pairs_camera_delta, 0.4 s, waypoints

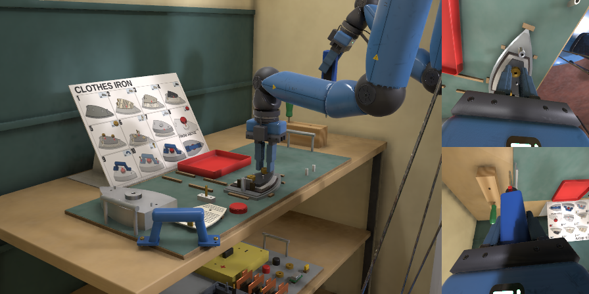R 339 -256 1512, -45 78 44, -44 23 -87, 46. L 117 50 1245, 0 97 25, 87 13 -48, 20. Base. Camera 427, 1 -97 -26

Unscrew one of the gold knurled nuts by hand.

R: position x=+0 y=-1 z=+0 grip=-10 | L: position x=+1 y=-1 z=+0 rotation rx=+0.6 ry=-49.8 rz=-13.1 grip=-20 | base forward=+0 left=+0 turn_left=+0.0
